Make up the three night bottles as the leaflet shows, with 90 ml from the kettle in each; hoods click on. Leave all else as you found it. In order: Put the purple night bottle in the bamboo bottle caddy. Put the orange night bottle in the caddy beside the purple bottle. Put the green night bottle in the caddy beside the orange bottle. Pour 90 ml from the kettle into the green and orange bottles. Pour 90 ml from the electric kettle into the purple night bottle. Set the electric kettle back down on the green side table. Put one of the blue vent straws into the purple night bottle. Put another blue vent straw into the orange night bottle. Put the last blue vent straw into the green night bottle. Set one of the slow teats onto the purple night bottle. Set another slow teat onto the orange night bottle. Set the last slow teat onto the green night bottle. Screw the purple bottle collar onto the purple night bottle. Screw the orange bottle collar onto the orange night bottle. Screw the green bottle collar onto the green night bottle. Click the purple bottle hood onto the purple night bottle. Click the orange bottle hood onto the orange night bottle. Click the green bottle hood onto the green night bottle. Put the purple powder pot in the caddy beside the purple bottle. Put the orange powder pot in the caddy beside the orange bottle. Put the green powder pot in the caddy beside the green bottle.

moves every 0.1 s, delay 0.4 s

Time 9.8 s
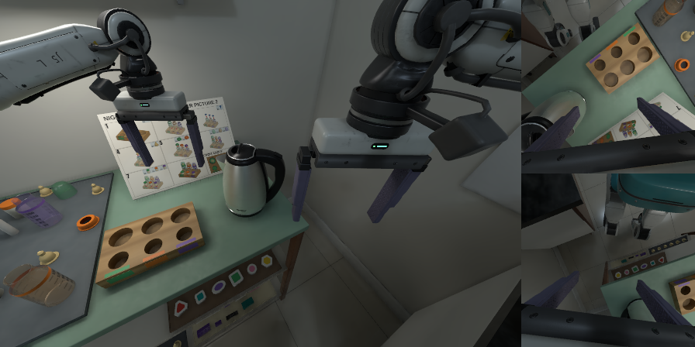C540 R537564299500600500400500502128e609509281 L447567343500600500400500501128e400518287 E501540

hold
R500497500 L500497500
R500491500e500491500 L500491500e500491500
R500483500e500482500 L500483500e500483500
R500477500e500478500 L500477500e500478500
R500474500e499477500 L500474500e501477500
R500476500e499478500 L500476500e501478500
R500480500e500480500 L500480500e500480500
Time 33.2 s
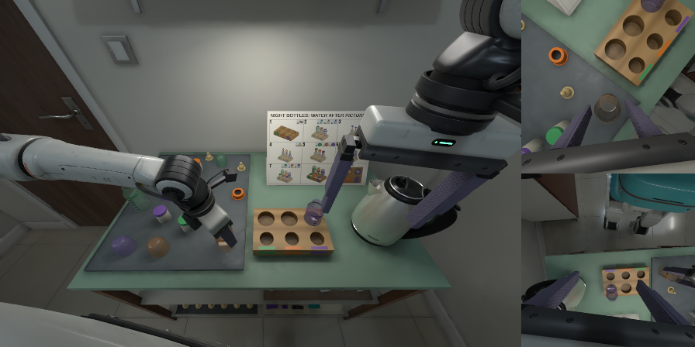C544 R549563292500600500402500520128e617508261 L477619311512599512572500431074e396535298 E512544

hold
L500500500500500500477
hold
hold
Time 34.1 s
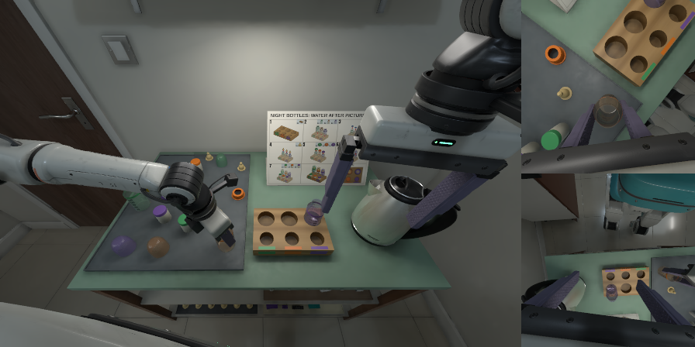C544 R549563292500600500402500520128e617508261 L477622312512599512572500431054e396537299 E512544

L502478501
L509478504
L518483507
L530486511500502500500
L541487514500503500500
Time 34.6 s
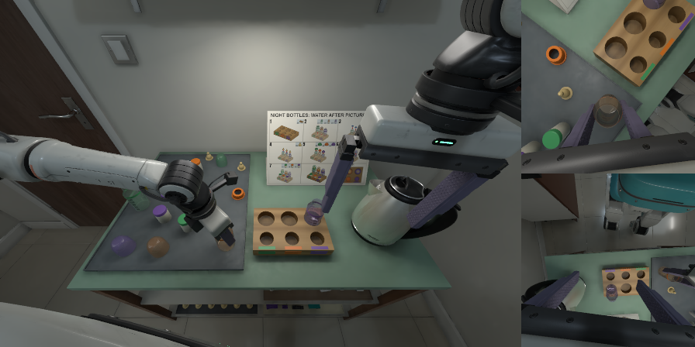C544 R549562292500600500402500520128e617508261 L477620311512599512572500431054e396535299 E512544

L546490516500504500500
L547493517501505500500e545496519
L547496517501505499500e545496515
L546499517500504499500
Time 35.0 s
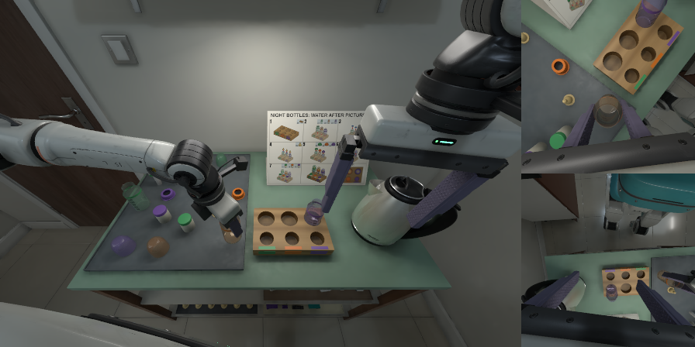C544 R549562292500600500402500520128e617508261 L485611315512599512571500430054e403531303 E512544

L544501516500504499500
L541503515501504499500
L536505513501503499500
L529507511501502500500
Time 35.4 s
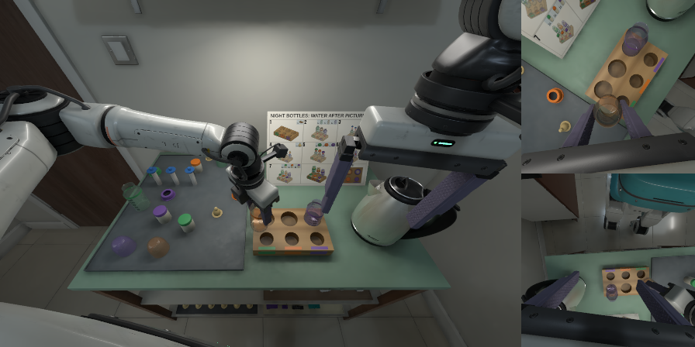C544 R549563292500600500402500520128e617508261 L506608322512599511566500425054e423530312 E512544

L516505507
L505502502
L500500500500500499500
hold
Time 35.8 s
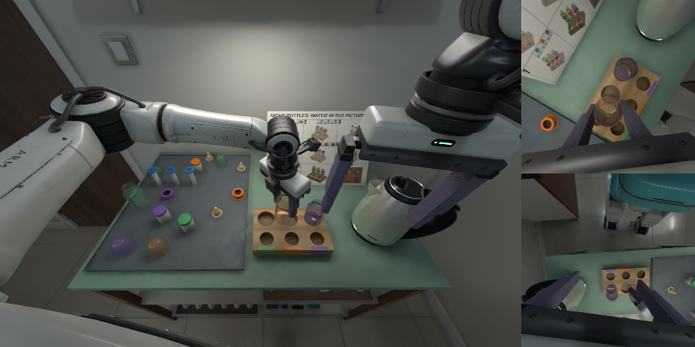C544 R549563292500600500402500520128e617508261 L524609329513599510562500422054e441532315 E512544

L499501500
L500506500
L500512500
L500517500
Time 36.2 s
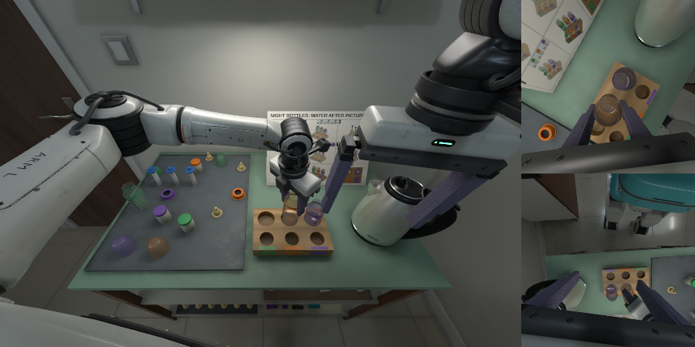C544 R549563292500600500402500520128e617508261 L529610330513599511562500421054e446533315 E512544

L500519500
L500517500
L500512500
L500506500
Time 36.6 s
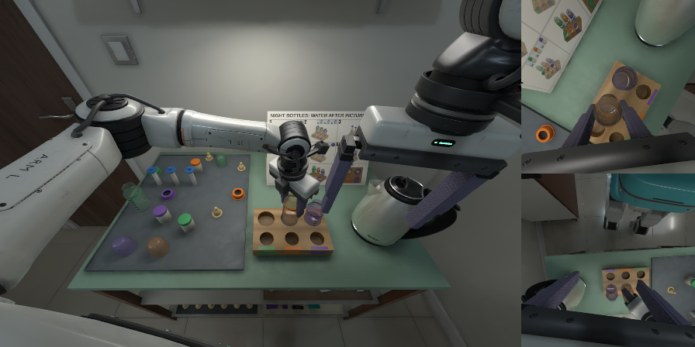C544 R549563292500600500402500520128e617508261 L528613330513599510562500421054e446535315 E512544

hold
hold
L500500500
L500500500500500500520
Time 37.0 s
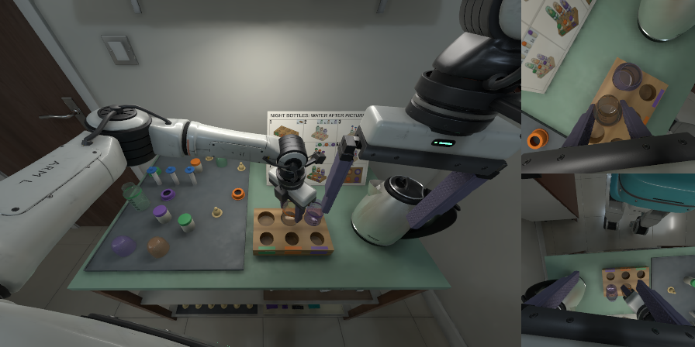C544 R549563292500600500402500520128e617508261 L529620330514599510562500421054e446538315 E512544

hold
hold
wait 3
L499497500
L498482499
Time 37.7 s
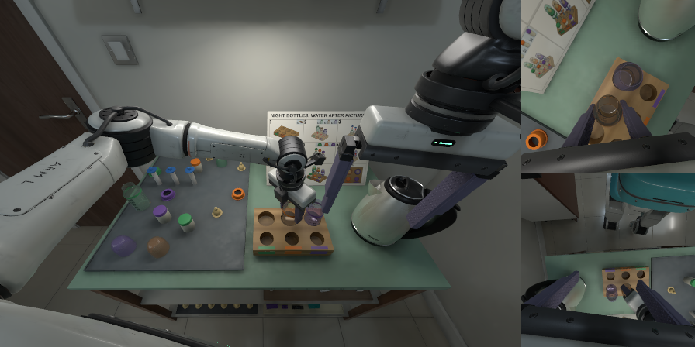C544 R549563292500600500402500520128e617508261 L529621330514599510562500421057e446539315 E512544

L497466498
L495464498
L491469499
L481477501
